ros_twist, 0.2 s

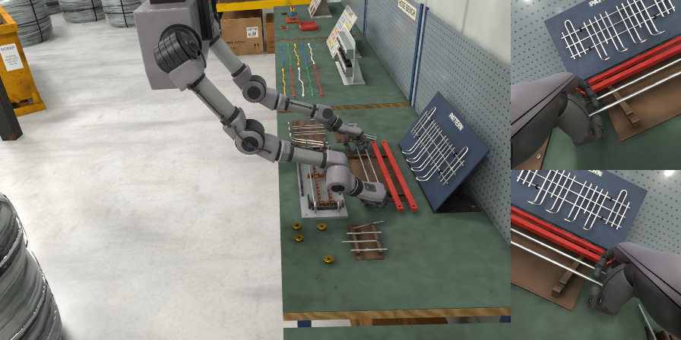R 657 -188 10, 25 26 -93, 97 0 26, 4, tips 15 33 109, 22 61 110, 5 43 74, -11 40 66, -27 38 60. L 659 189 10, 25 -25 -93, -97 0 -26, 5, tips 16 -32 108, 22 -61 109, 5 -44 74, -11 -40 66, -27 -38 60. Base. Camera 330 -1454 955, -6 85 -52, 100 3 -7

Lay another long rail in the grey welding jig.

right_twist: {linear: {x: 0.003, y: -0.001, z: -0.002}, angular: {x: 0.00, y: 0.00, z: 0.00}}
right_gripper: {position: 0.004}
right_thumb: {thumb_x: 0.000, thumb_y: 0.000, thumb_z: 0.000}
right_index: {index_x: 0.000, index_y: 0.000, index_z: 0.000}
right_middle: {middle_x: 0.000, middle_y: 0.000, middle_z: 0.000}
right_ring: {ring_x: 0.000, ring_y: 0.000, ring_z: 0.000}
right_little: {little_x: 0.000, little_y: 0.000, little_z: 0.000}
left_twist: {linear: {x: 0.000, y: 0.000, z: 0.000}, angular: {x: 0.00, y: 0.00, z: 0.00}}
left_gripper: {position: 0.005}
left_thumb: {thumb_x: 0.000, thumb_y: 0.000, thumb_z: 0.000}
left_index: {index_x: 0.000, index_y: 0.000, index_z: 0.000}
left_middle: {middle_x: 0.000, middle_y: 0.000, middle_z: 0.000}
left_ring: {ring_x: 0.000, ring_y: 0.000, ring_z: 0.000}
left_little: {little_x: 0.000, little_y: 0.000, little_z: 0.000}
cmd_vel: {linear: {x: 0.000, y: 0.000}, angular: {z: 0.00}}
